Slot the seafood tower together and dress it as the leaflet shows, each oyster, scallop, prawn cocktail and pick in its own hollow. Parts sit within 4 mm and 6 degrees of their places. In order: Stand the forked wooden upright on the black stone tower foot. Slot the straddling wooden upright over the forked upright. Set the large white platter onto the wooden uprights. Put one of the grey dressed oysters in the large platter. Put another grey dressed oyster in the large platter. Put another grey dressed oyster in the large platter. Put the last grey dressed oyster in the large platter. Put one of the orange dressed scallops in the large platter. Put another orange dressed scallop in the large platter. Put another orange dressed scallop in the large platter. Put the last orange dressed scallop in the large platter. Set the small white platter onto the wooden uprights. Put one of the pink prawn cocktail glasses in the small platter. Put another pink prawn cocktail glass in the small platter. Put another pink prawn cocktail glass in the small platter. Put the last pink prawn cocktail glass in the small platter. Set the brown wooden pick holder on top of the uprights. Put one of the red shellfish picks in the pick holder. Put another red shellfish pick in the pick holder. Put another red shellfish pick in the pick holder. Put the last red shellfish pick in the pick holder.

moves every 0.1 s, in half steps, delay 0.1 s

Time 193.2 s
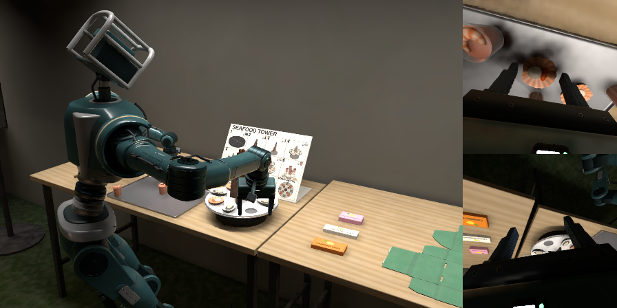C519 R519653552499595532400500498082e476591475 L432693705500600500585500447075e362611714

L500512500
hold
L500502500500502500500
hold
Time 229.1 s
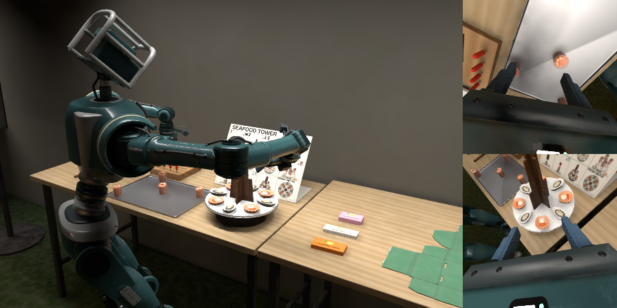C519 R532630599467565569590500544075e501589503 L428663706498600502470501405080e357597714

L452500596500508503500
L454502595502508501500
L456504596502508501500
L457506595502510501500
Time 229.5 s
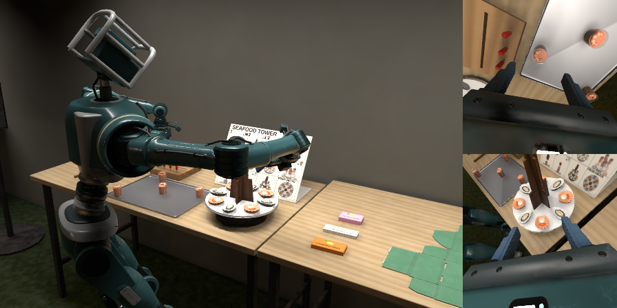C519 R532630599467565569590500544075e501589503 L418663727497600502464501407083e348591710

L459506596502510501500
L460506594502508504500
L459508596502508504500
L460508591502508501500
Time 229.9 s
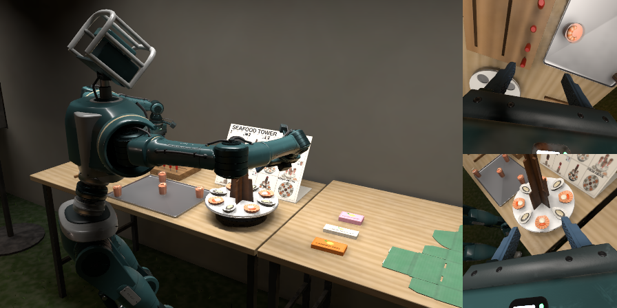C519 R532630599467565569590500543075e501589503 L409664748495600503458501409083e348591710

L461506593502508501500
L463504594503508502500
L462502595503508502500
L463502594502510501500
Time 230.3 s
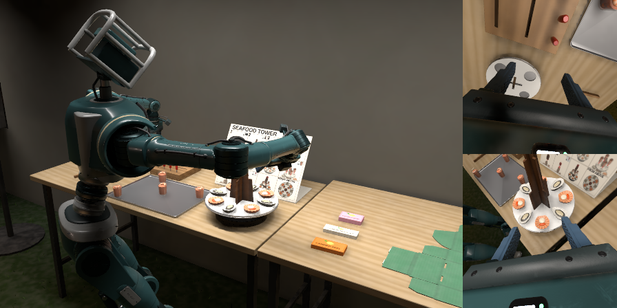C519 R532630599467565569590500543075e501589503 L400665768495600504453501412083e352594712

L466502586500508503500e559526517
L473500576502506504500
L480500559503506502500
L484504540
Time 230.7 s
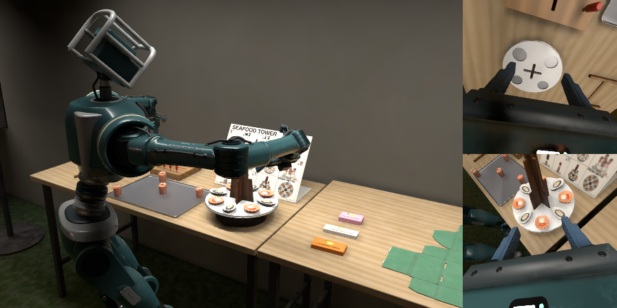C519 R532630599467565569590500543075e501589503 L393666786494600504448500415083e365600715

L491502520502502501500
hold
L502500501
hold
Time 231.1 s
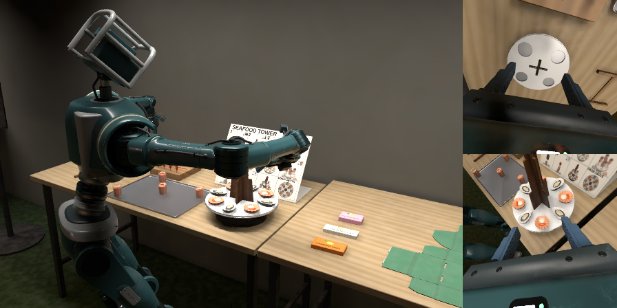C519 R532630599467565569590500544075e501589503 L391666790493600505447501415083e371602716

hold
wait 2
R500504500 L500504500
R500516500e500518500 L500518500e500516500
R500534500e500534500 L500534500e500532500
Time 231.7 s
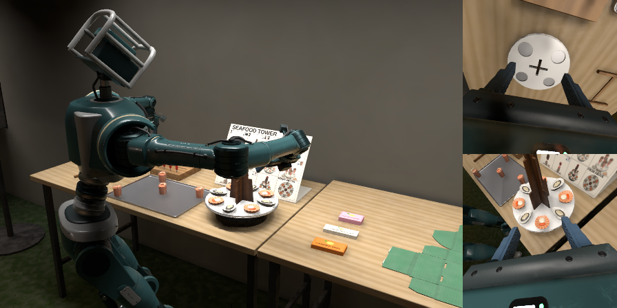C519 R532630599467565569590500544075e501589503 L391666790493600505447501415083e372602716

R500548500e500544500 L500546500e500542500
R500548500e500542500 L500548500e503544500
R500542500e500538500 L500542500e502540501
R500540500e500540500 L500540500e500540500
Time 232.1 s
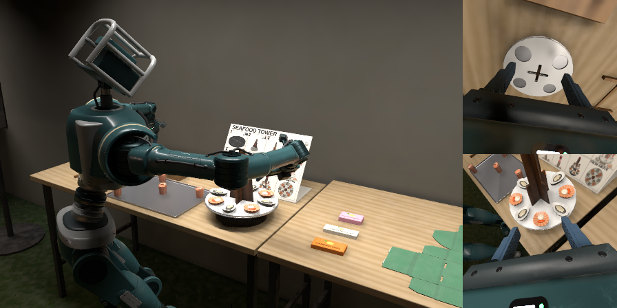C519 R532639599467565569590500544075e501597503 L391675790493600505447501415083e372610716

R500540500e500542500 L500538500e498540499
R500534500e500536500 L500534500e500536500
R500522500e500530500 L500522500e497530500
hold
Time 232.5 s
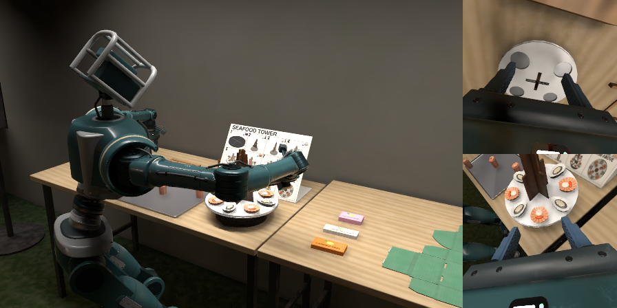C519 R532647599467565569590500544075e501606503 L391684790493600505447501415083e372619716

L500500500
hold
hold
hold
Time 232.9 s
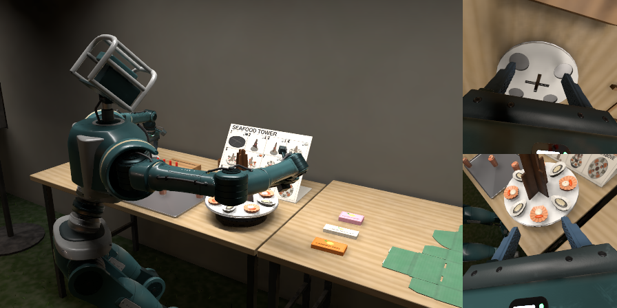C519 R532648599467565569590500544075e501608503 L391685790493600505447501415083e372620716

L498506499
L498510499
L497516500498500499500
L497520500
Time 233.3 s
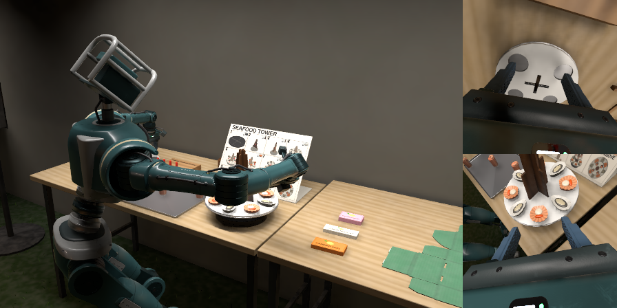C519 R532648599467565569590500544075e501608503 L391686790493600505447501415083e371621716

L494520501498500499500
L496520499498500499500
L497516500
L497510500
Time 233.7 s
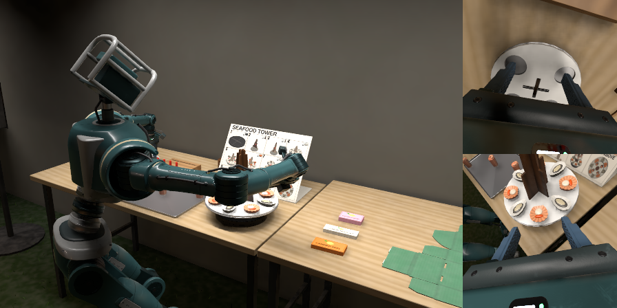C519 R532648599467565569590500544075e501608503 L390690790494600504447500415083e374623716

L500506500
hold
L500500500498500499500
hold
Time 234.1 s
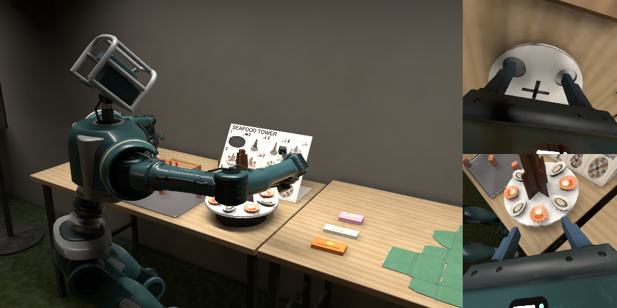C519 R532648599467565569590500544075e501608503 L390692790494600504447500415083e375624716

hold
L500502500
L498504499502500501500
L500506497
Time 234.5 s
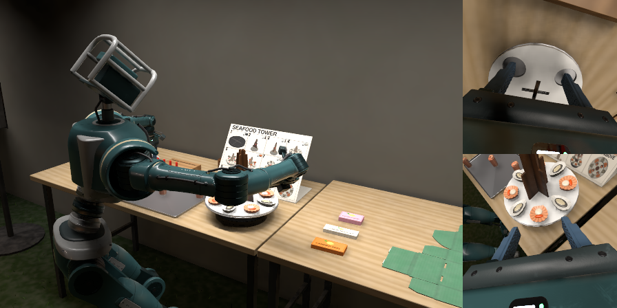C519 R532648599467565569590500544075e501608503 L390692790495600503447500415083e376624716

L498508496
L500508497
L501508498
L500508500
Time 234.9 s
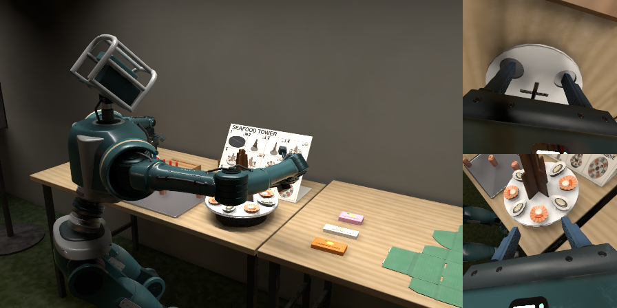C519 R532648599467565569590500544075e501608503 L390693789494600504447500415083e374624716

hold
hold
L500508500500500500460
L500508500500500500460
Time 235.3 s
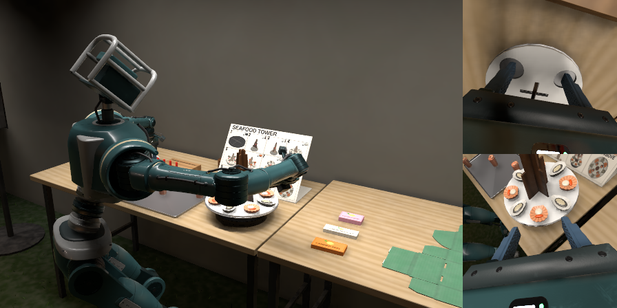C519 R532648598467565569590500544075e501608503 L390693789495600504447500415083e374624716

L500508500500500500460
L502508501500500500460
L502508501500500500460
L503508500500500500490
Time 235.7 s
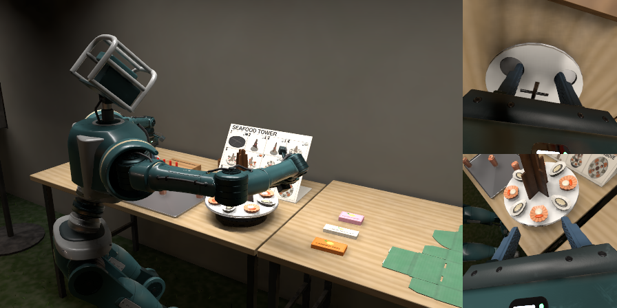C519 R532648598467565569590500544075e501608503 L389693789495600503447500415058e374624716

L503508500500502500490
L503508500500502500490
hold
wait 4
L500504500
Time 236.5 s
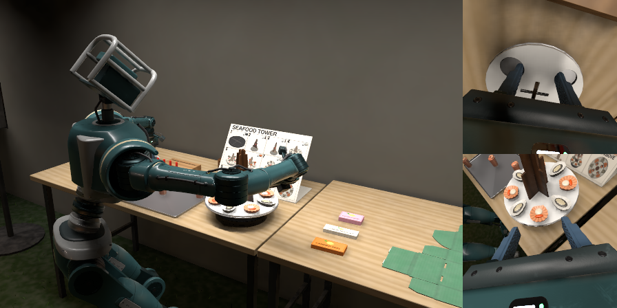C519 R532648598467565569590500544075e501608503 L389693789495600504447500416058e374624716

L500502500
L500498500
L500494500
L502490501
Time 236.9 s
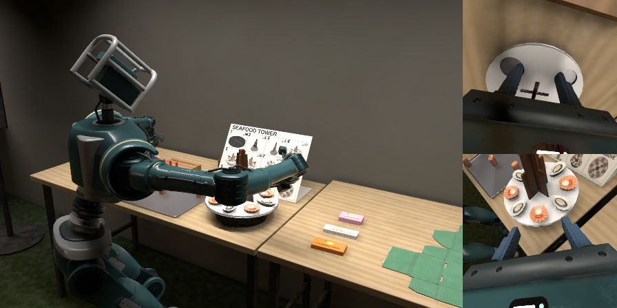C519 R532648599467565569590500544075e501608503 L390693789495600504446500416058e373624716

L502486501
L500488500
L497490500
L498492499
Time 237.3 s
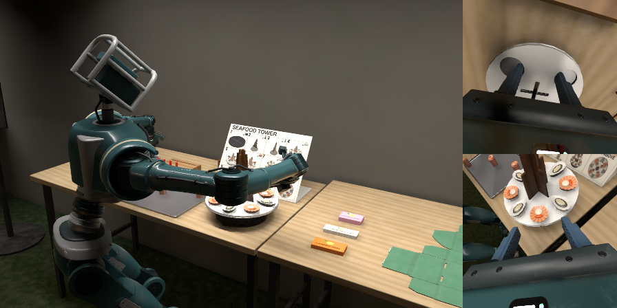C519 R532648599467565569590500544075e501608503 L390691789495600503446500416058e373623716

L501494498502500501500
hold
hold
L499496502
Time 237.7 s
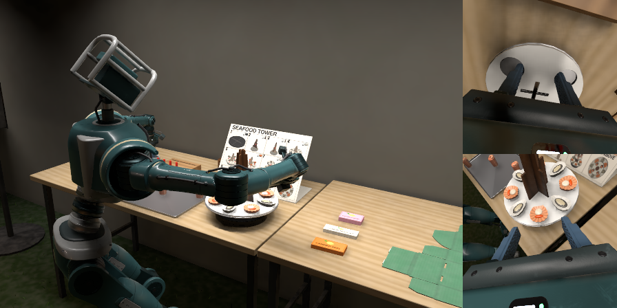C519 R532648599467565569590500544075e501608503 L390691789495600503446500416058e371623716

hold
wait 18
L500496500
R500494500 L500490500
R500482500e500482500 L500478500e497478500
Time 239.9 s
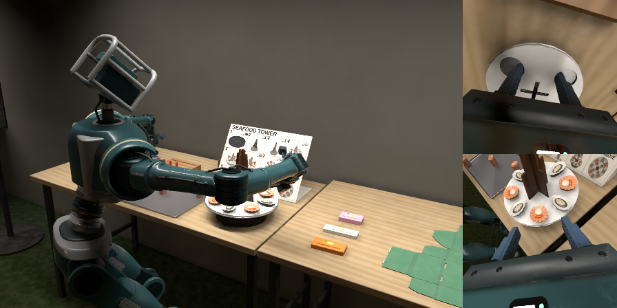C519 R532648599467565569590500544075e501608503 L390691789495600503446500416058e372623716

R500468500e500466500 L500466500e497462500
R501456498e500458500 L500454500e497456500
R500450497e500456500 L500446500e496456499
R500454497e500456500 L500448500e496456499
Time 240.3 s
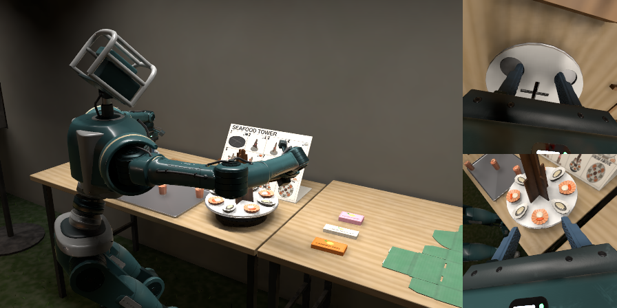C519 R532642599467565569590500544075e501602503 L390684789495600504446500416058e371616716

R498460499e500462500 L500456500e497458500
R500466500e500466500 L500464500e500464500
R500464500e500466500 L500462500e500464500
R501462498e500462500 L500458500e500460500
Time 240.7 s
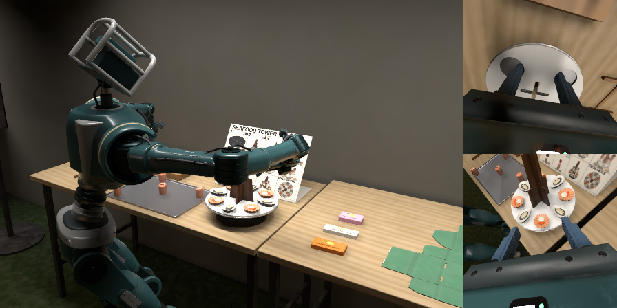C519 R532632599467565569590500544075e501593503 L390675789495600504446500416058e371607716

R501460498e500458500 L500456500e498458499
R500460500e500458500 L500456500e498458499
R500460500e500460500 L500458500e498460499
R500462500e500462500 L500460500e500462500
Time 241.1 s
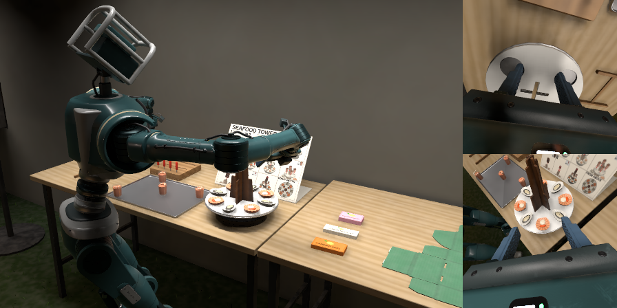C519 R532624599467565569590500543075e501584503 L390666789495600504446500416058e371599716

R500464500e500464500 L500462500e500462500
R500464500e500464500 L500460500e500462500
R500462497e501460498 L499458502e500458500
R500464497e500462500 L498460499e498462499
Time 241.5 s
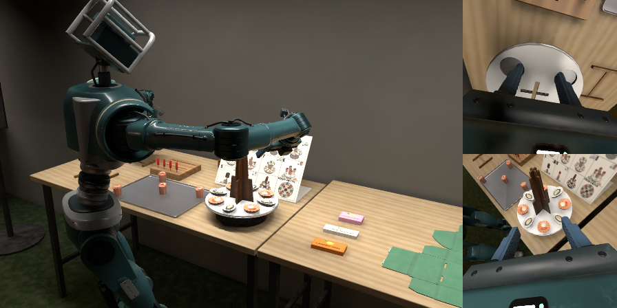C519 R532615599467565569590500544075e501576503 L390658789495600503446500416058e371591716

R500472500e500464500 L500468500e501464498
R500486500 L500484500
hold
hold
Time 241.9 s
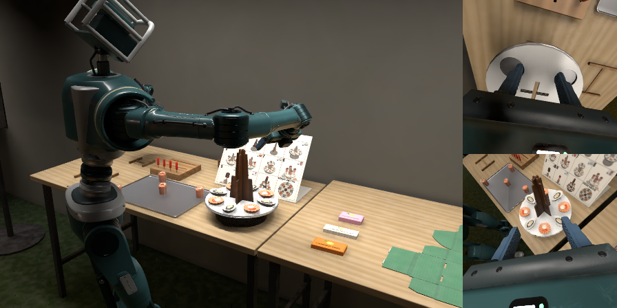C519 R532610599467565569590500544075e501569503 L390652789495600504446501416058e371584716

hold
hold
L501494498
L508486486502504501500
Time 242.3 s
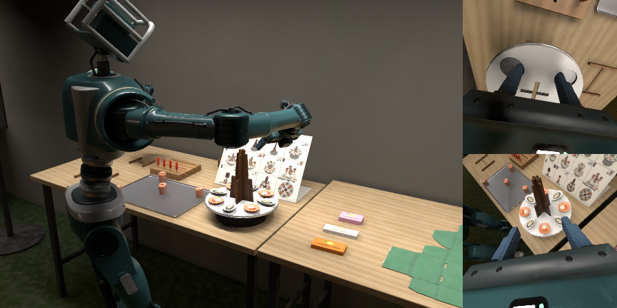C519 R532610599467565569590500544075e501569503 L390652789495600503446500416058e371584716

L519478469502510501500
L529466452502516501500
L538460439500520500500
L542458434500520500500
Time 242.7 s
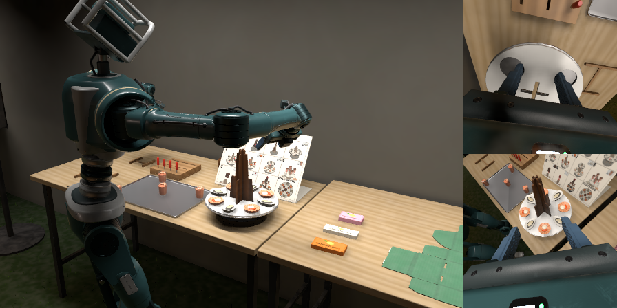C519 R532610599467565569590500544075e501569503 L394648783495600505441501420058e362580715

L543460432499520502500
L541462431499522502500
L542462434500522500500
L546458435500522500500
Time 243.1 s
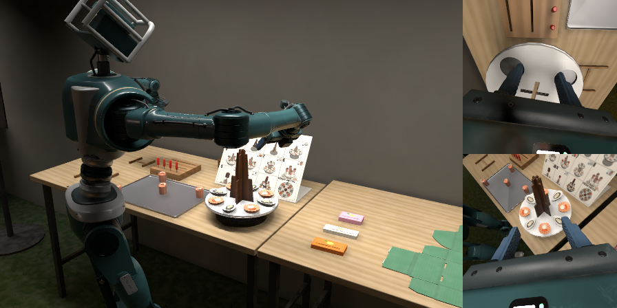C519 R532610599467565569590500544075e501569503 L402640768495600505429500430058e353575712

L549458434500522500500
L549464432500522500500
L548468429500522500500
L549472432500520500500
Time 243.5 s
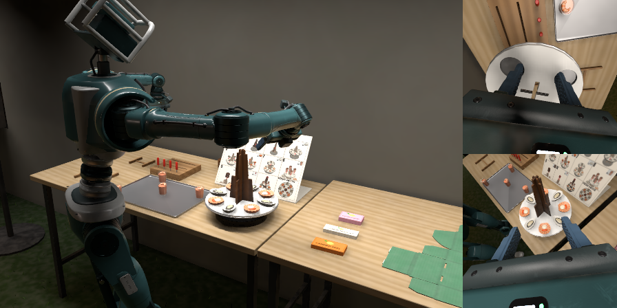C519 R532610599467565569590500544075e501569503 L412632754497600506418501442058e350573711

L549478434500520500500
L547480433500522500500
L546480432500522500500
L547482430500520500500
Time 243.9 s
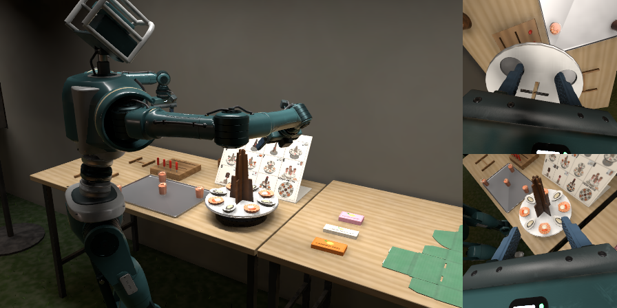C519 R532610599467565569590500544075e501569503 L423628739498600506410501456058e353574712

L549486427500520500500
L550488430500522500500e536508511
L550490433500522500500
L550488433502520501500
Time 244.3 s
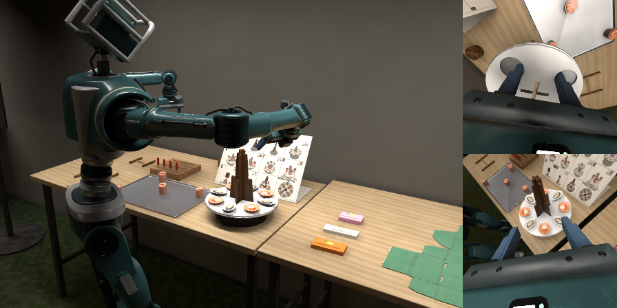C519 R532609599467565569590500544075e501569503 L433625723499600506404501471058e359576714

L549488434502520501500
L546486435501520498500e552512510
L546486432500520500500
L549482432500520500500
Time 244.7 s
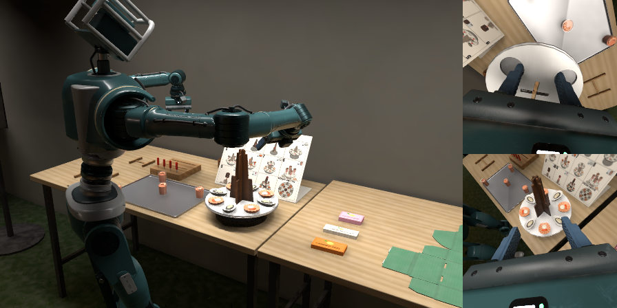C519 R532610599467565569590500544075e501569503 L443623709500600506401500486058e370579717

L554484431500520500500
L553486432503522500500
L551488435503520500500
L547490438500518500500
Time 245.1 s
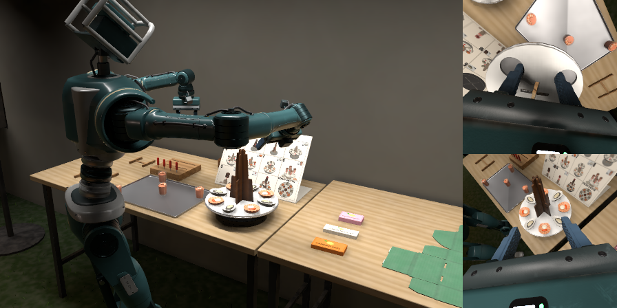C519 R532610599467565569590500543075e501570503 L455620694500600507400500502058e386582717

L546492442500516500500e561490490
L545494446500514500500
L543494450501512498500e556484486
L541496448501512498500e555482485
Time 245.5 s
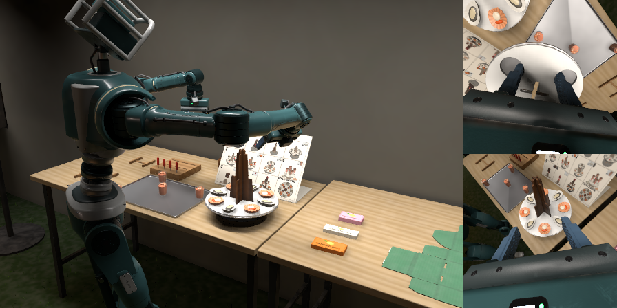C519 R532609599467565569590500544075e501568503 L465619681501600506401500514058e401581714

Re500506500 L543496450501512498500
L543498450502512501500e558494477
Re500504500 L545498451502510501500
L545496451501510498500e554494472
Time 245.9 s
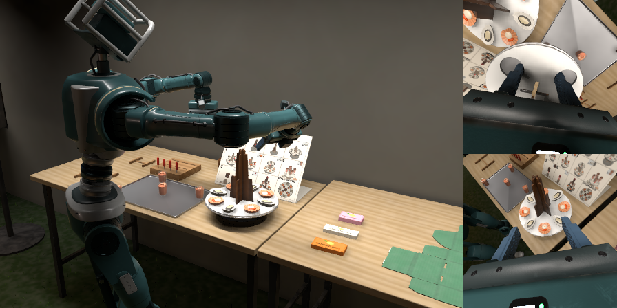C519 R532610599467565569590500544075e501569503 L474619670501600506403499523058e414580710

L540502450501512498500
L545498446501512498500
L546500442501512498500
L549496444501512498500
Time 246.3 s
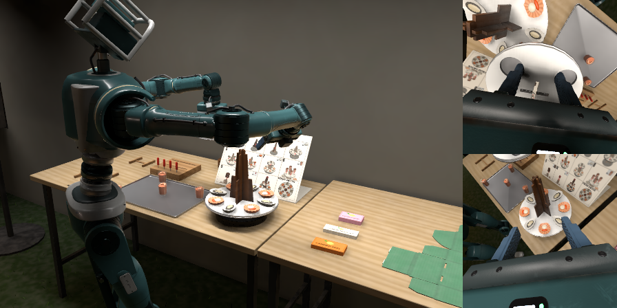C519 R532610599467565569590500544075e501568503 L484619658502600506405500531058e426579702

L549494451501512498500
L546494456501512498500
L541494456501512498500
L537496458501508498500
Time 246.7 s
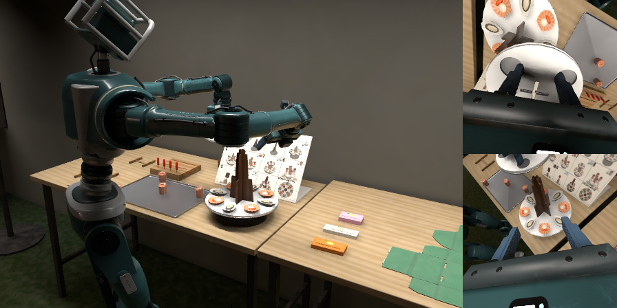C519 R532610599467565569590500544075e501568503 L494619647502600506408500540058e437579693

L535500461501504498500
L532502466
L525500471
L514498483
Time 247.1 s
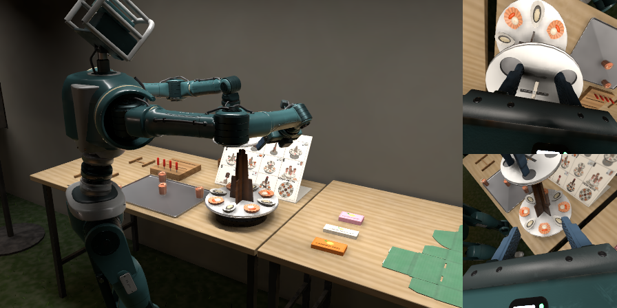C519 R532610599467565569590500544075e501568503 L502619639503600505410500544058e445578684

L505498493
hold
hold
L511498491
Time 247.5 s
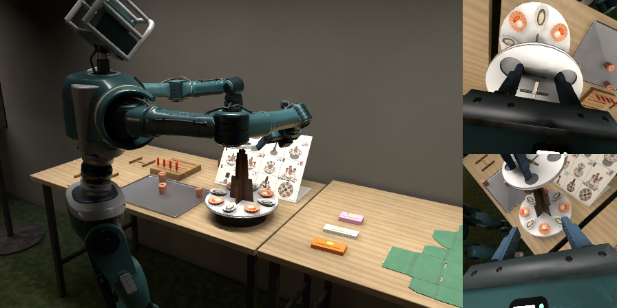C519 R532610599467565569590500544075e501568503 L504619636503600505410500544058e446578681

L520498482
L518498481
L512498486
L505498493
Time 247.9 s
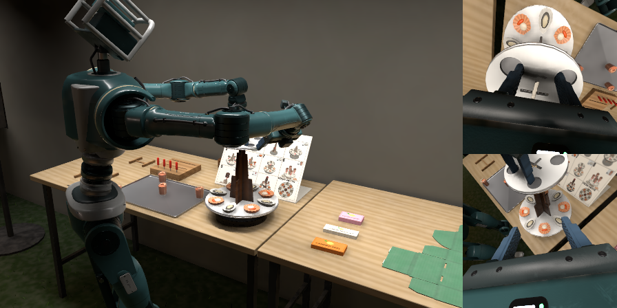C519 R532610599467565569590500544075e501568503 L507620633503600506410500544058e448578678

hold
L500498500501500498500
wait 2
L497500500
L496504499
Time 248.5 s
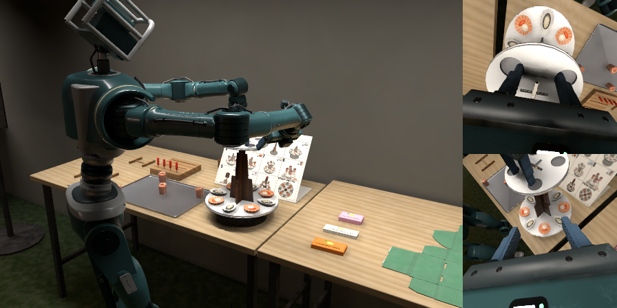C519 R532610599467565569590500544075e501568503 L508620633503600505410501544058e449578677

L495508497
L495508497503502500500
L495508497e498498503
L495510497
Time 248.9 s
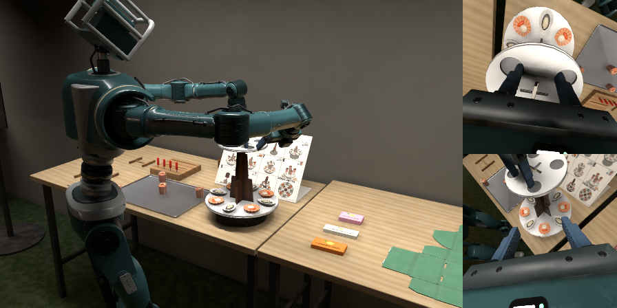C519 R532610599467565569590500544075e501568503 L507622632503600506410500544058e449579677

L496508499
L496504499
L498500499
hold
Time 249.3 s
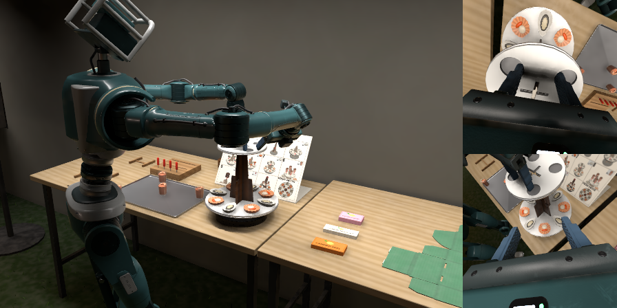C519 R532610599467565569590500544075e501569503 L506624632503600506410500544058e448579678

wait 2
L500498500
L500500500
L501504498
L501506498
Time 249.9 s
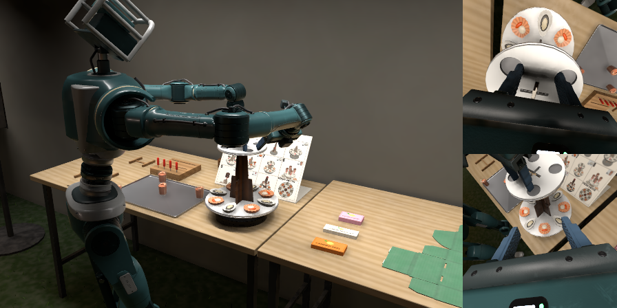C519 R532610599467565569590500544075e501569503 L506625632503600506410500544058e448579678

L500508500
L499508502
L499506502
L500506500
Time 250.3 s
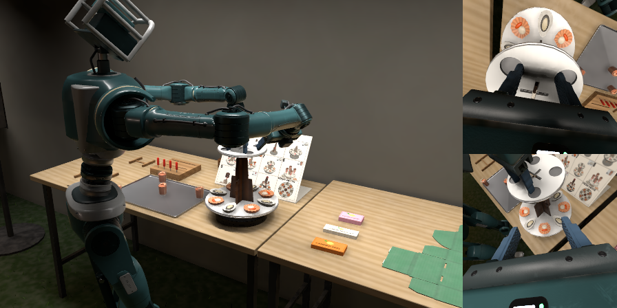C519 R532610599467565569590500544075e501569503 L506627632503600506410500544058e448581677

L500506500
L500506500
L499504502
L499502502
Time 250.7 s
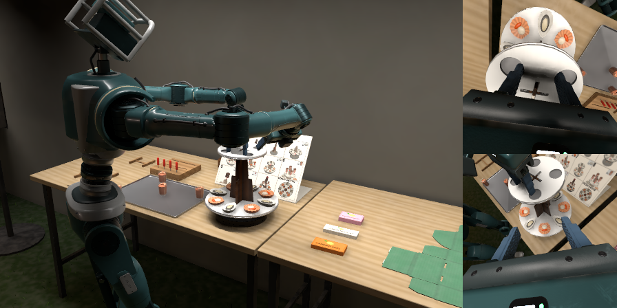C519 R532610599467565569590500544075e501569503 L506629632503600506410500544058e448582677

hold
hold
hold
L498502499
L500506500
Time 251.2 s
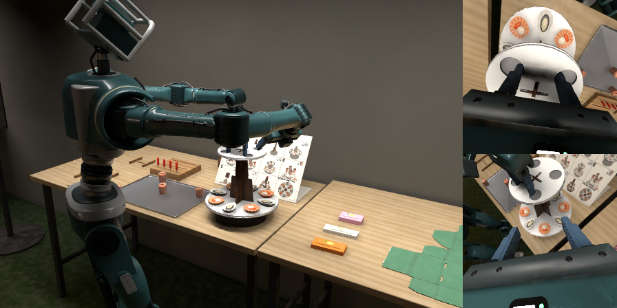C519 R532610599467565569590500544075e501569503 L506629632503600506410500544058e448582678

L500510500
L501514498
L501516498
L501516498
